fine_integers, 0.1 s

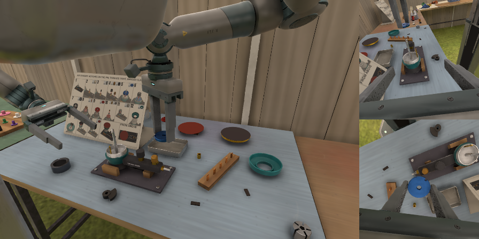R 328 10 161, 0 0 -100, 48 88 0, 57. L 272 307 130, 0 -91 -41, -100 0 0, 128. Base. Camera -105 -228 431, 83 36 -42, 38 -92 -2
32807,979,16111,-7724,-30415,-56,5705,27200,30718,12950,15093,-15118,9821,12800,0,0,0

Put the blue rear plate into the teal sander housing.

32448,4563,16939,-4094,-31099,-30,5130,27214,30706,12965,15097,-15124,9822,12800,12,16,3
